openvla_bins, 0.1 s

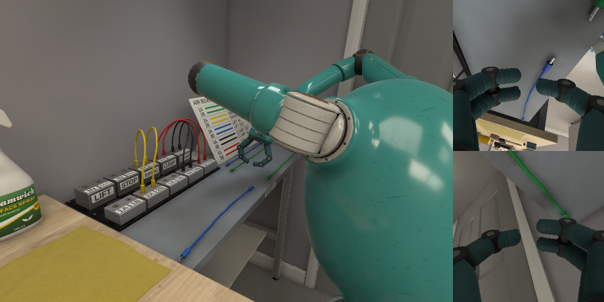R 322 -25 1127, 27 74 62, -36 -52 77, 17, tips 0 -17 130, 12 17 131, -12 16 131. L 82 48 892, -36 93 1, 90 35 -26, 16, tips 0 17 129, 12 -16 131, -12 -16 131. Base. Camera 1262, 3 -94 -33

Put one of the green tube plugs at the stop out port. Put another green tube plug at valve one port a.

131 124 148 130 118 122 34 128 128 128 128 128 128 128 128 128 143 129 137 126 117 127 32 128 128 128 128 128 128 128 128 128 128 128 128
